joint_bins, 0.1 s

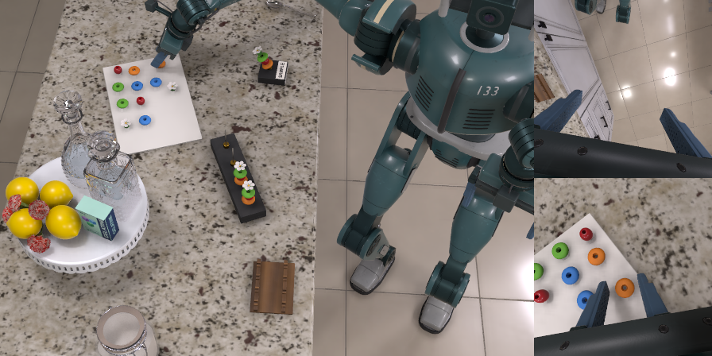R joints 109 118 -102 97 -120 76 49, 245 -728 39, 19 -46 -87, -92 -38 0, 41. L joints 135 35 -99 77 -56 115 -133, 434 207 353, 0 0 -100, 0 100 0, 110. Torso joints 378. Base. Camera 1266 259 1526, -48 -31 -83, -55 84 0

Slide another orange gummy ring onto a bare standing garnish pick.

127 128 126 128 128 125 129 94 128 128 128 128 128 128 128 255 128 128 128 128
